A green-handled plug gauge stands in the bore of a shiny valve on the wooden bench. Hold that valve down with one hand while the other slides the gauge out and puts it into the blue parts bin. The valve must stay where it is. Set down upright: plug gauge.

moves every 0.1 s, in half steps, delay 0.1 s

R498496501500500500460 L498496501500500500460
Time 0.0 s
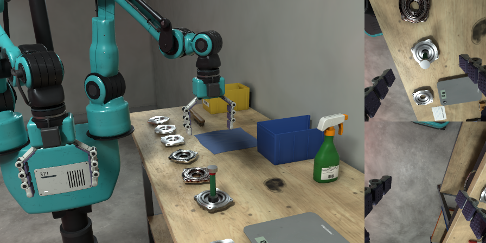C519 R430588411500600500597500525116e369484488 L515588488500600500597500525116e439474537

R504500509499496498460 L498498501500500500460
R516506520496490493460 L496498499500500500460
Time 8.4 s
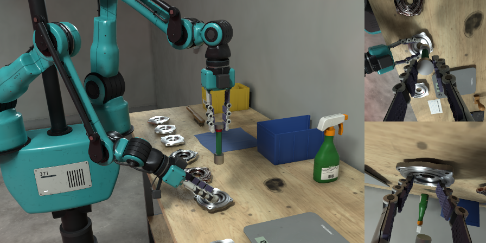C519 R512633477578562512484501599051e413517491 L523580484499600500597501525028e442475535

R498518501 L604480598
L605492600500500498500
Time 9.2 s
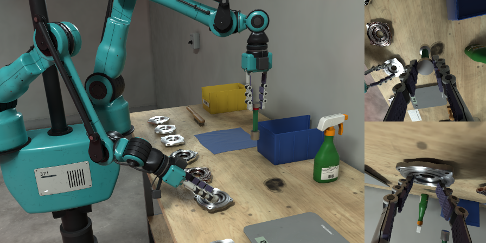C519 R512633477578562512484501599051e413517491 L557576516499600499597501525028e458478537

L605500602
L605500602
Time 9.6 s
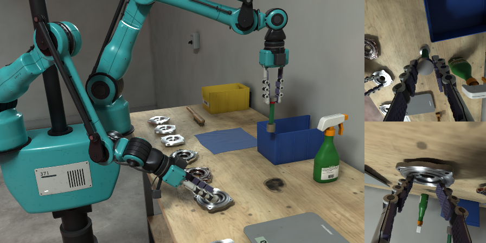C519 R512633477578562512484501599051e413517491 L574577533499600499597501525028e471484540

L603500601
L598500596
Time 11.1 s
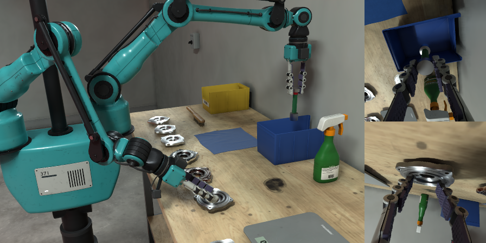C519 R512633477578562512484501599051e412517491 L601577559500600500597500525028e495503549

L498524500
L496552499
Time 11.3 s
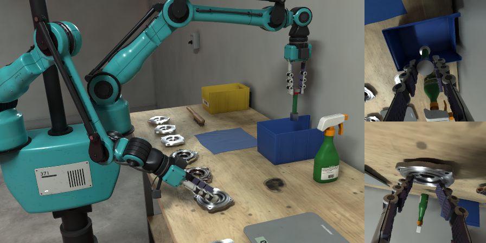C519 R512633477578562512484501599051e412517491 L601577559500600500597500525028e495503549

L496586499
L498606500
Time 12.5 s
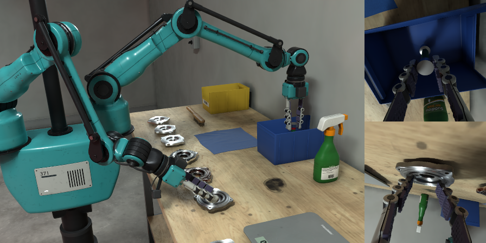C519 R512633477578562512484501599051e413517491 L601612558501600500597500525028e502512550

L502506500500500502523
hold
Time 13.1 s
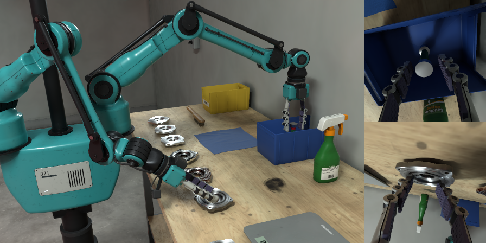C519 R512633477577562512484501599051e412517491 L601613559500600499597500525052e503513550

R496506501 L498486500
R490484500 L500466500
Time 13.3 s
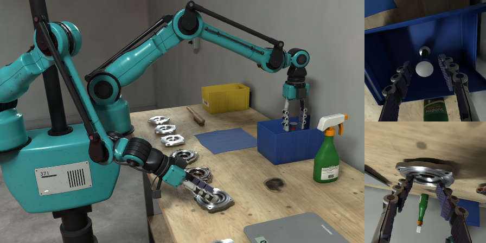C519 R512633477578562512484501599051e412517491 L601613558500600499597500525051e503513550

R476454498 L496436501
R454420495 L487406501
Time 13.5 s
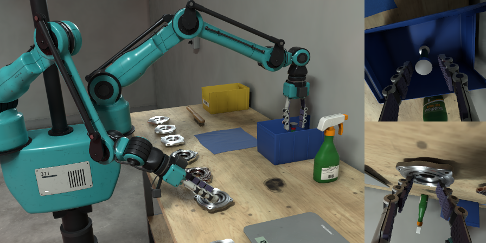C519 R512633477576563512484501599051e412516491 L602611558499600500597501525051e502513550

R432398493500500502504 L473386502
R418394490 L459380500
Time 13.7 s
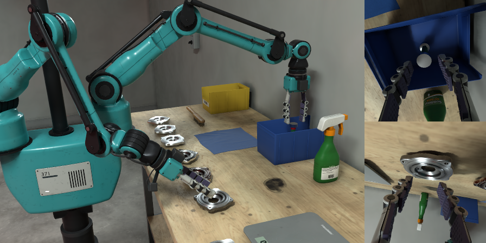C519 R508626476576564512484500599051e409511492 L601603558499600500597501525051e500509550

R418406488 L455392499
R427420488500500498497 L457410498
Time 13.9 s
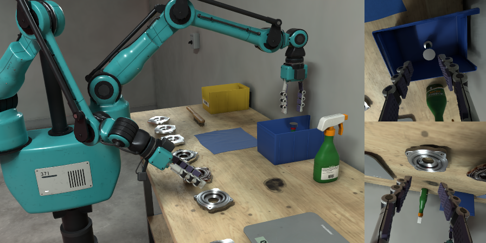C519 R501617475575565512484500599055e402502493 L597593558500600500597500525051e496504549

R447444491 L467436498
R468468496 L480464499
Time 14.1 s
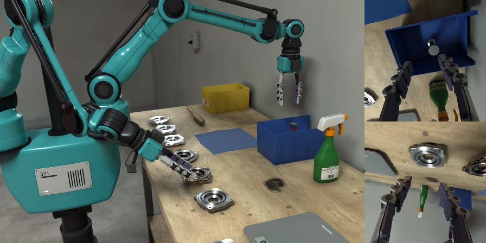C519 R495611474576564512484500599054e395496494 L594586558500600500597500525051e491499549

hold
R496494501500500500500
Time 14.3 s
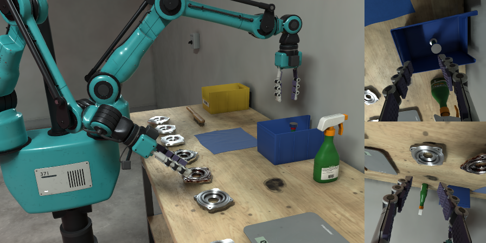C519 R493609474576564512484500599052e392493494 L593583558500600500597500525051e489497549

hold
hold
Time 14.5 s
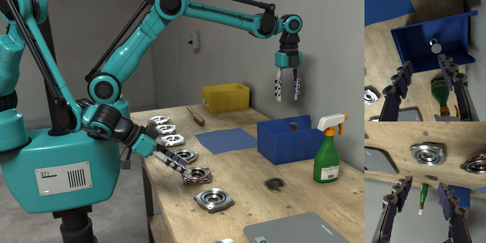C519 R493608474576564512484500599052e391493494 L593583558500600500597500525051e489497549

hold
hold
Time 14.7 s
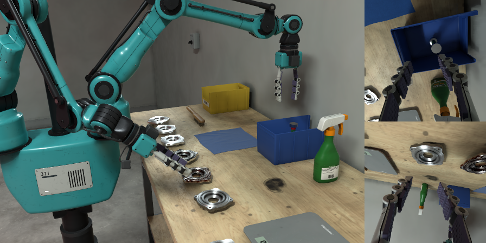C519 R493608474576564512484500599052e391493495 L593583558500600500597501525051e489497549

hold
hold
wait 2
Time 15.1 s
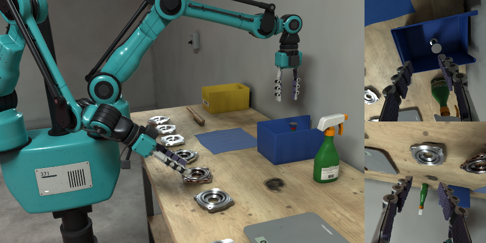C519 R493608474576564512484500599052e391493495 L593583558500600500597501525052e489497549

L495494505
hold
hold
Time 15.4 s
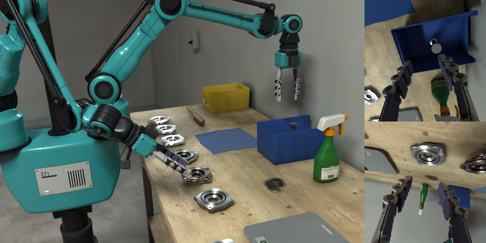C519 R493608474576564512484500599052e391493495 L592583558500600500597501525052e488496549

hold
hold
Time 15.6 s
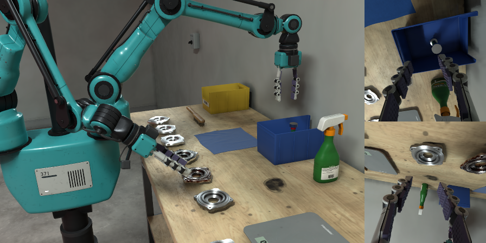C519 R493608474576564512484500599052e391493495 L592583558500600500597501525051e488496549

hold
hold
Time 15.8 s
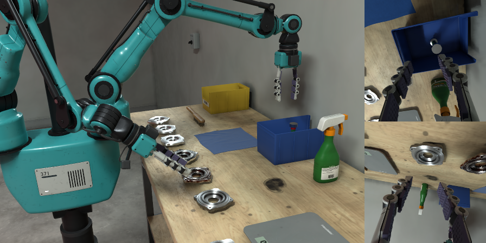C519 R493608474576564512484500599052e391493495 L592583558500600500597501525051e488496549

hold
hold
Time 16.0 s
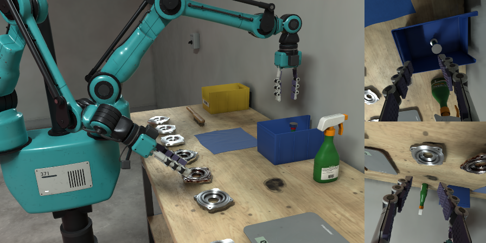C519 R493608474576564512484500599052e391493495 L592583558500600500597501525051e488496549

hold
hold
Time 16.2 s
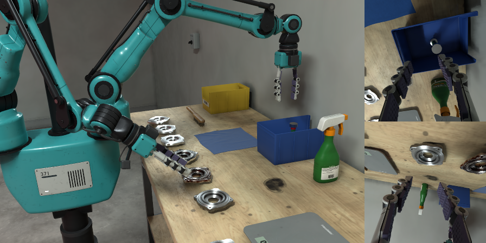C519 R493608474576564512484500599052e391493495 L592583558500600500597501525051e488496549

done
